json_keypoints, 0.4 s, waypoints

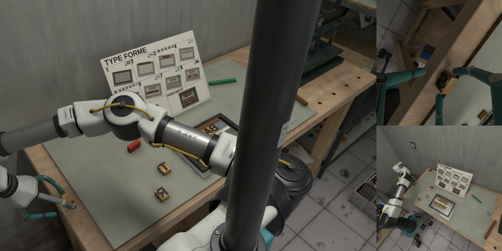R 517 129 17, 2 -50 -87, 4 -87 50, 61, tips 0 -37 200, 32 19 199, -32 19 200. Base. Camera -116 242 854, 53 -52 -67, -66 -75 5
{"arm": {"points": [514.5, 188.5, 121.3, 515.4, 163.9, -3.0, 518.5, 93.4, 37.6], "thumb": [0.0, -37.0, 199.8], "index": [32.0, 18.5, 199.1], "middle": [-32.4, 18.7, 200.1]}, "base": [0.0, 0.0, 0.000]}

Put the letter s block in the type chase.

{"arm": {"points": [514.6, 185.0, 115.7, 515.5, 160.6, -8.7, 518.6, 89.9, 32.0], "thumb": [0.0, -36.9, 199.3], "index": [31.6, 19.2, 199.1], "middle": [-32.5, 18.4, 200.3]}, "base": [0.0, -0.1, 0.000]}
